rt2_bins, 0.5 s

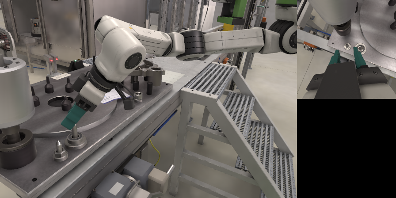R 209 759 299, 16 58 -80, 97 -26 0, 44. Camera -292 716 587, 86 -27 -43, -28 -96 6

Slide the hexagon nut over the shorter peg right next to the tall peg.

1 128 128 128 128 128 128 136
